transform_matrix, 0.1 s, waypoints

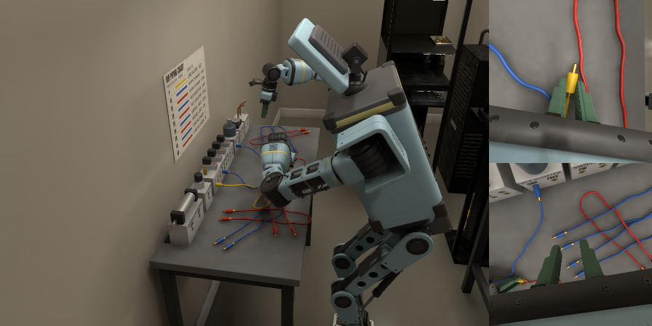R 499 -435 188, 17 0 -99, 1 -100 0, 28. L 362 -201 15, -10 -41 -91, -97 24 0, 14. Base. Camera 148 1340 916, 22 -85 -48, -97 -23 -4
right matrix: 0.985 0.010 0.172 0.499 0.010 -1.000 0.001 -0.435 0.172 0.001 -0.985 0.188; gripper: 0.028
left matrix: -0.218 -0.971 -0.099 0.362 -0.881 0.240 -0.408 -0.201 0.420 -0.002 -0.907 0.015; gripper: 0.014
base: 0.000 0.000 0.000

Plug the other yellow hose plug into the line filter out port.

right matrix: 0.983 0.017 0.180 0.499 0.017 -1.000 -0.001 -0.435 0.180 0.004 -0.984 0.188
left matrix: -0.222 -0.970 -0.101 0.361 -0.882 0.244 -0.404 -0.200 0.417 -0.001 -0.909 0.013; gripper: 0.000
